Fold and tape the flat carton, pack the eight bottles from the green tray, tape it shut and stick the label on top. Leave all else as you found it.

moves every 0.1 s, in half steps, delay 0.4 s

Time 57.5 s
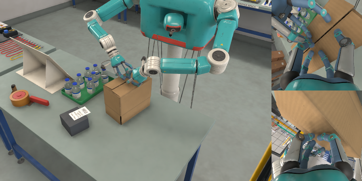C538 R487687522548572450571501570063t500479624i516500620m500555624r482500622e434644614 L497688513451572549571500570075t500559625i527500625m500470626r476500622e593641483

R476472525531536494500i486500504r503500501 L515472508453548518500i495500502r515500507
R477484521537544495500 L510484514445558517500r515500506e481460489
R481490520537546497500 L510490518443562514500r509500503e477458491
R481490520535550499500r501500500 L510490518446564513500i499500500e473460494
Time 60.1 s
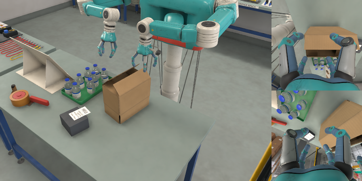C538 R461666545485597479563493423060t500463623i537500623m500537623r463500623e426622615 L513668518500600500500500400090t500552623i552500623m500449623r448500623e576608483

R501498496 B501504559
B501505567
R502498500 B501508571
L502498500 B501510573
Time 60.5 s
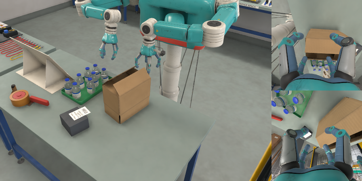C538 R464666538487597478569493428060t500463623i537500623m500537623r463500623e424622604 L518668514500600500508500400090t500552623i552500623m500449623r448500623e584608484

B501513573
B502515573
B503518570
R502498500 B504520564
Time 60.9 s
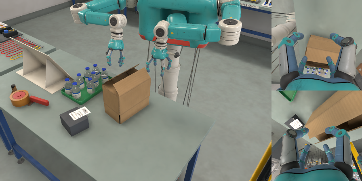C538 R475666519491597476582493443060t500463623i537500623m500537623r463500623e423622576 L533668507500600500528500404090t500552623i552500623m500449623r448500623e603608490

B504523553
B504525543
B504526533
B503528522
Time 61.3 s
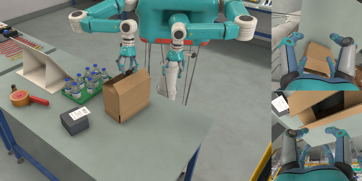C538 R493666501497597474593493463060t500463623i537500623m500537623r463500623e429622545 L552668502500600500549500413090t500552623i552500623m500449623r448500623e623608502

R498498502 B502529511
L497496506
hold
R499496504
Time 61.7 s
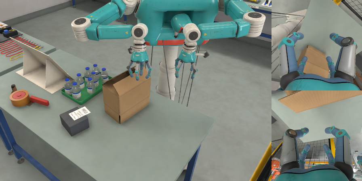C538 R506666490501597474597493477060t500463623i537500623m500537623r463500623e436622523 L564668500500600500561500421090t500552623i552500623m500449623r448500623e635608511

hold
hold
hold
hold
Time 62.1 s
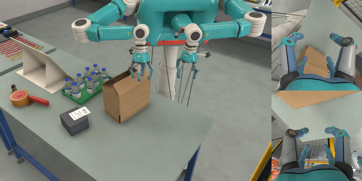C538 R507666489502597474597493479060t500463623i537500623m500537623r463500623e437622521 L565668500500600500563500422090t500552623i552500623m500449623r448500623e636608512

hold
L500498502
hold
R481498507500508498500 B500500500
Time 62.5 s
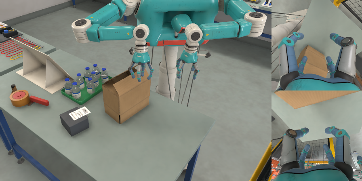C538 R507666488502597474597493479060t500463623i537500623m500537623r463500623e437622521 L565668500500600501563500422090t500552623i552500623m500449623r448500623e636608512

R437500517505530497500
R397500526507548495500
R383500530507554495500 L497496504
R383502530506556497500
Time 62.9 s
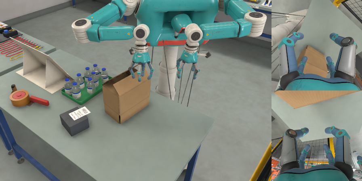C538 R508666488502597474598493479060t500463623i537500623m500537623r463500623e437622521 L565668500500600500563500422090t500552623i552500623m500449623r448500623e636608512

R387502528506556497500
R385500528506556499500
R383500530506554499500
R383502528504556501500
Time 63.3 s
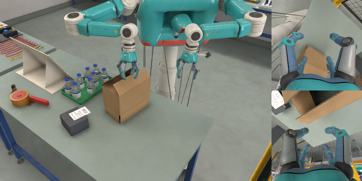C538 R489667493498598478586491450060t500463623i537500623m500537623r463500623e424616535 L565668500500600501563500422090t500552623i552500623m500449623r448500623e636608512

R385502528502556500500
R385500528502554502500
R383500528502556502500
R385502528501554504500
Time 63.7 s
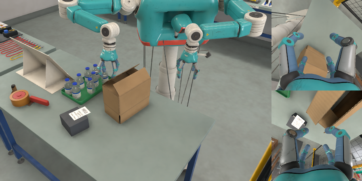C538 R463668499492599485558493419060t500463623i537500623m500537623r463500623e414602555 L565668500500600501563500422090t500552623i552500623m500449623r448500623e636608512

R385502528499554504500
R385502528499556506500
R383502528499556506500
R385502528497554506500
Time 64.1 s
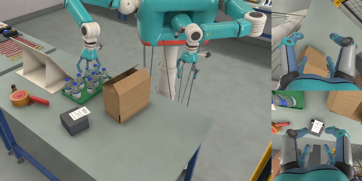C538 R438669505486599492519494402060t500463623i537500623m500537623r463500623e415584568 L566668500500600501563500422090t500552623i552500623m500449623r448500623e636608512

R385502530497554508500
R385502528497554510500
R385502528496556512500
R385502528494554511500
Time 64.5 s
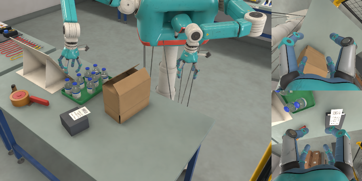C538 R412670511481598499478494403060t500463623i537500623m500537623r463500623e417576572 L566668500500600500563500422090t500552623i552500623m500449623r448500623e636608512

R383502530494554513500
R385502528492554513500
R385502528492554513500
R404502523494544513500
